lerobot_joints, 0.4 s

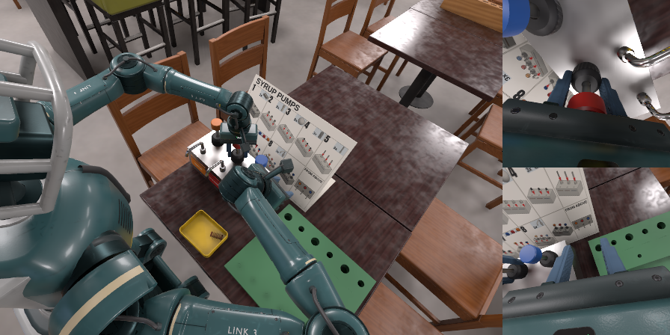R joints 106 56 -102 133 -128 84 -89, 468 -217 244, 69 -13 -71, -18 -98 0, 44. L joints 94 8 -99 70 -84 83 106, 519 -2 143, 0 0 -100, -70 71 0, 44. Torso joints 342. Base. Camera 122 -376 850, 45 35 -82, 69 -72 7
{"right_j1.pos": 106.4, "right_j2.pos": 56.2, "right_j3.pos": -102.5, "right_j4.pos": 133.4, "right_j5.pos": -127.6, "right_j6.pos": 83.6, "right_j7.pos": -89.1, "right_grip.pos": 40, "left_j1.pos": 93.8, "left_j2.pos": 7.9, "left_j3.pos": -99.2, "left_j4.pos": 70.2, "left_j5.pos": -83.5, "left_j6.pos": 82.9, "left_j7.pos": 106.0, "left_grip.pos": 40, "t1.pos": 342.0, "forward.pos": 0.0, "left.pos": 0.0, "turn_left.pos": 0.0}

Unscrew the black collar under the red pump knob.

{"right_j1.pos": 106.6, "right_j2.pos": 56.2, "right_j3.pos": -102.3, "right_j4.pos": 133.4, "right_j5.pos": -127.2, "right_j6.pos": 83.7, "right_j7.pos": -89.3, "right_grip.pos": 40, "left_j1.pos": 95.2, "left_j2.pos": 7.6, "left_j3.pos": -101.0, "left_j4.pos": 70.2, "left_j5.pos": -81.7, "left_j6.pos": 82.0, "left_j7.pos": 151.1, "left_grip.pos": 31, "t1.pos": 340.1, "forward.pos": 0.1, "left.pos": 0.0, "turn_left.pos": 0.0}
